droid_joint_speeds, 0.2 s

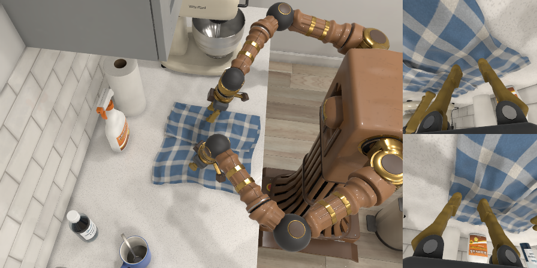R joints 104 11 78 82 88 76 -109, 548 -4 45, 29 1 -96, -3 100 0, 35. L joints 89 44 96 94 -96 -75 15, 567 193 41, 29 -20 -94, 58 81 0, 35. Torso joints 357. Camera 487 723 1118, 7 -51 -86, -99 -14 0

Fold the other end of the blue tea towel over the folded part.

[0.07, -0.12, 0.05, 0.13, -0.04, -0.06, -0.02, 0.65, 0.03, -0.02, 0.01, -0.20, 0.06, 0.06, -0.26, 0.65, 0.000]
